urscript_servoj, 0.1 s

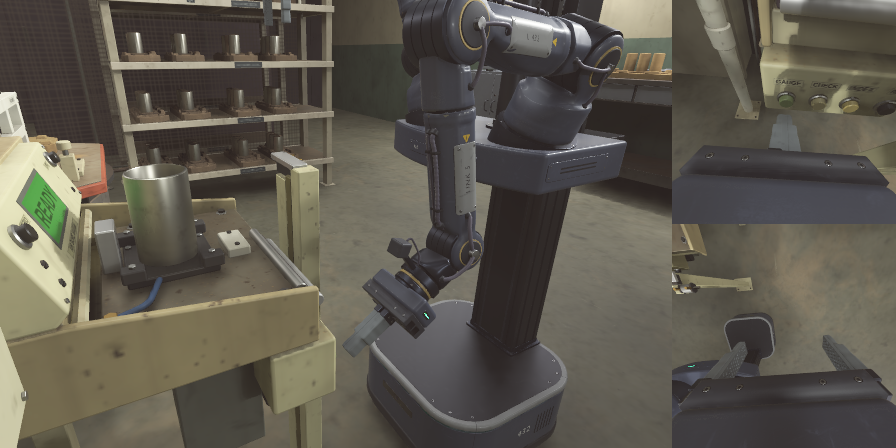R joints 13 6 2 83 -20 88 -11, 400 -385 1149, 0 0 -100, 0 -100 0, 110. L joints 4 83 -27 100 -10 -61 6, 548 266 664, 82 0 -57, 0 -100 0, 0. Torso joints 522. Camera 811 698 1074, -44 -81 -38, -88 47 1
servoj([0.2337, 0.0967, 0.0361, 1.4462, -0.3467, 1.5297, -0.1954]) # right
rq_move(0) # right
servoj([0.0641, 1.4562, -0.4627, 1.7445, -0.1743, -1.0634, 0.1127]) # left
rq_move(255) # left
set_torso([0.522])

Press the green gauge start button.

servoj([0.0632, 1.4537, -0.4615, 1.7275, -0.1756, -1.0437, 0.1155]) # left
